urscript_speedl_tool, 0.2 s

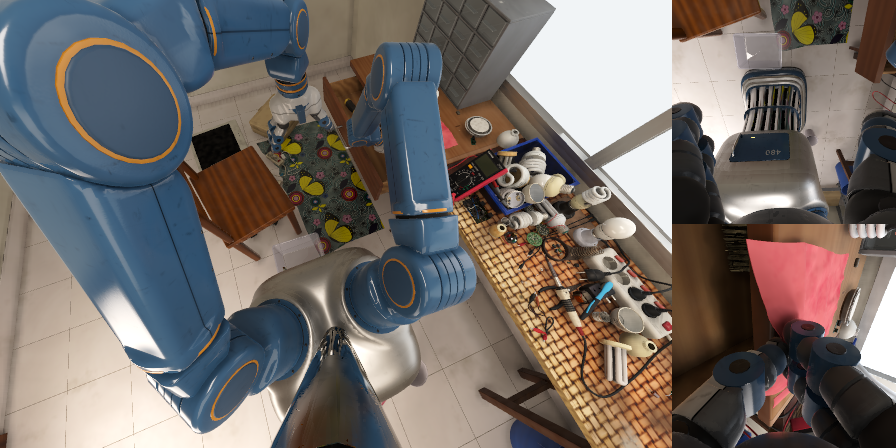R 237 657 577, 78 55 31, 51 -83 21, 0, tips 0 -4 116, 16 8 120, -16 8 120. L -84 425 403, 0 100 0, 93 0 36, 115, tips 0 72 116, 15 -71 117, -15 -71 117. Camera 813, 0 93 36, 100 0 0

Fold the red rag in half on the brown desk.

speedl(in_tool([-0.001, 0.047, -0.001, 0.97, 0.01, 0.01]), a=5) # right
rq_move(255) # right
set_thumb([0.000, 0.000, 0.000]) # right
set_index([0.000, 0.000, 0.000]) # right
set_middle([0.000, 0.000, 0.000]) # right
speedl(in_tool([0.000, 0.000, 0.000, 0.00, 0.00, 0.00]), a=5) # left
rq_move(0) # left
set_thumb([0.000, 0.000, 0.000]) # left
set_index([0.000, 0.000, 0.000]) # left
set_middle([0.000, 0.000, 0.000]) # left
